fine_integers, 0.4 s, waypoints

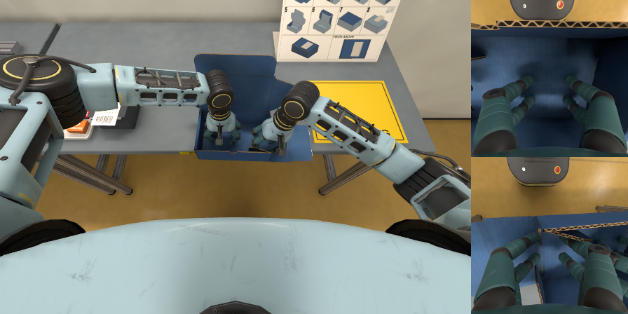R 407 -95 849, 0 23 -97, 4 97 23, 29, tips 19 -23 131, 19 22 131, -19 23 131, -19 -23 131. L 443 42 837, 0 0 -100, 3 100 0, 43, tips 19 29 131, 19 -30 131, -19 -31 131, -19 30 131. Base. Head 0 66. Camera 110 0 1419, 41 0 -91, 0 -100 0
40707,-9471,84898,605,31195,3640,2871,1889,-2256,13099,1857,2235,13095,-1857,2282,13113,-1857,-2301,13073,44263,4171,83716,538,31404,-25,4266,1871,2875,13065,1857,-3011,13084,-1857,-3139,13073,-1857,2995,13077,0,0,0,1,11512

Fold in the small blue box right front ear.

40468,-8511,84796,668,31190,3385,2915,1889,-2305,13095,1857,2304,13120,-1857,2388,13078,-1857,-2349,13082,44236,4227,82840,520,31412,-46,4644,1871,3039,13168,1857,-3173,13183,-1857,-3179,13186,-1857,2819,13201,19,-44,2,0,11440
